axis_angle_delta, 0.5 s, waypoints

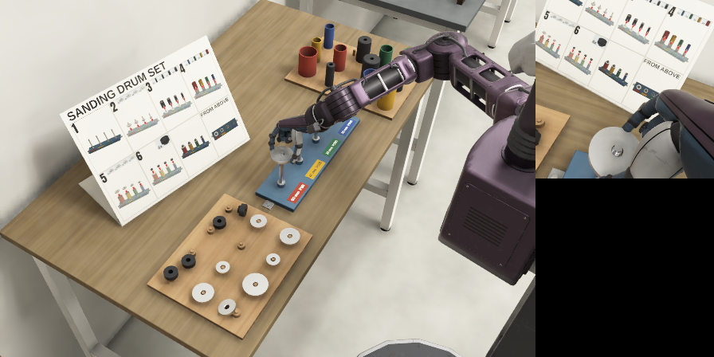R 546 -2 118, 2 38 -93, 100 0 2, 35, tips 12 6 104, 13 69 105, 5 38 53, -9 35 47, -18 35 43. Base. Camera -72 744 1107, 44 -50 -74, -75 -66 0

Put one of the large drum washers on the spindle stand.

position: -0.1 0.0 -7.6; gripper: 1.9; thumb: 0.0 1.0 -0.1; index: 0.0 -1.1 -0.1; middle: 0.0 0.0 0.0; ring: 0.0 0.0 0.0; little: 0.0 0.0 0.0
base: 0.0 0.0 0.0
